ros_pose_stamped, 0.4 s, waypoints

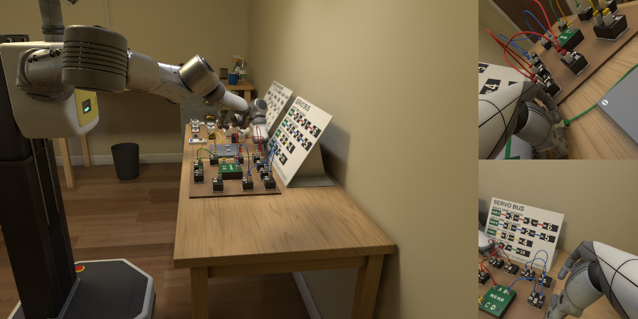R 599 -153 1010, 0 42 -91, 100 0 0, 16, tips 16 28 123, 17 74 124, 6 47 80, -11 43 71. L 760 248 763, 9 0 -100, 6 100 1, 0, tips 18 -39 121, 22 -62 122, 7 -47 70, -11 -45 61. Base. Camera 488 -1171 1285, 12 93 -35, 99 -12 1
right_pose: {position: {x: 0.5991, y: -0.1531, z: 1.0102}, orientation: {x: -0.690, y: -0.690, z: -0.154, w: 0.153}}
right_gripper: {position: 0.0159}
right_thumb: {thumb_x: 0.0159, thumb_y: 0.0281, thumb_z: 0.1225}
right_index: {index_x: 0.0174, index_y: 0.0737, index_z: 0.1236}
right_middle: {middle_x: 0.0062, middle_y: 0.0466, middle_z: 0.0796}
right_ring: {ring_x: -0.0108, ring_y: 0.0432, ring_z: 0.0709}
left_pose: {position: {x: 0.7601, y: 0.2475, z: 0.7626}, orientation: {x: 0.032, y: 0.998, z: 0.003, w: 0.047}}
left_gripper: {position: 0.0000}
left_thumb: {thumb_x: 0.0179, thumb_y: -0.0393, thumb_z: 0.1213}
left_index: {index_x: 0.0222, index_y: -0.0622, index_z: 0.1220}
left_middle: {middle_x: 0.0071, middle_y: -0.0473, middle_z: 0.0695}
left_ring: {ring_x: -0.0112, ring_y: -0.0453, ring_z: 0.0612}
base: {forward: 0.0000, left: 0.0000, turn_left: 0.000}

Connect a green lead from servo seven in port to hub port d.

right_pose: {position: {x: 0.5990, y: -0.1526, z: 1.0104}, orientation: {x: -0.690, y: -0.690, z: -0.154, w: 0.153}}
right_gripper: {position: 0.0148}
right_thumb: {thumb_x: 0.0164, thumb_y: 0.0284, thumb_z: 0.1216}
right_index: {index_x: 0.0170, index_y: 0.0734, index_z: 0.1235}
right_middle: {middle_x: 0.0062, middle_y: 0.0468, middle_z: 0.0790}
right_ring: {ring_x: -0.0109, ring_y: 0.0432, ring_z: 0.0705}
left_pose: {position: {x: 0.7592, y: 0.2473, z: 0.7746}, orientation: {x: 0.031, y: 0.998, z: 0.004, w: 0.048}}
left_thumb: {thumb_x: 0.0199, thumb_y: -0.0572, thumb_z: 0.1140}
left_index: {index_x: 0.0223, index_y: -0.0455, index_z: 0.1130}
left_middle: {middle_x: 0.0071, middle_y: -0.0480, middle_z: 0.0682}
left_ring: {ring_x: -0.0112, ring_y: -0.0464, ring_z: 0.0600}
base: {forward: 0.0005, left: -0.0004, turn_left: 0.000}
